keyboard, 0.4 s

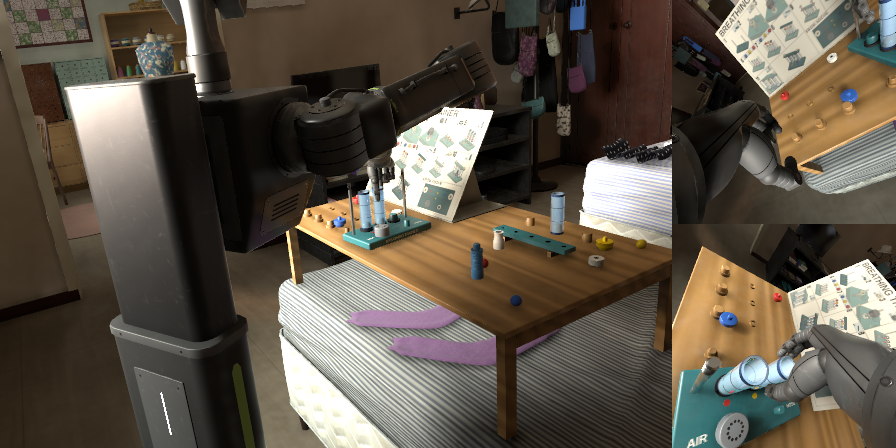R 66 374 1341, 1 100 -1, 10 1 100, 40, tips 13 13 105, 20 65 105, 5 65 105, -9 34 54, -18 33 49. L -181 347 1480, 0 100 0, -79 0 -62, 24, tips 13 -14 90, 13 -64 91, 5 -37 62, -8 -34 56, -18 -33 50. Base. Camera 698, -3 31 95, 99 10 0

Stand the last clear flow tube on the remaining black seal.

R> d20 r47 s6 q1 z7 thumb 0 -4 0 index 0 3 0 middle 0 4 0
